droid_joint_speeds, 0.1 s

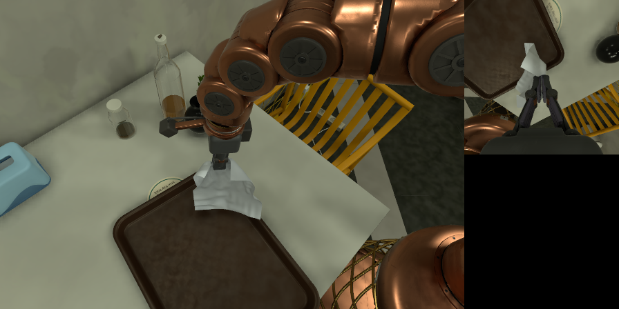R joints -32 11 6 17 -10 24 -26, 571 242 185, 4 4 -100, 80 -60 1, 2. Torso joints 506. Camera 349 450 718, 35 -38 -86, -70 -71 4

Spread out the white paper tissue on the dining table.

[-0.17, -0.12, 0.26, 0.14, -0.55, -0.05, -0.36, 0.95, -0.009]
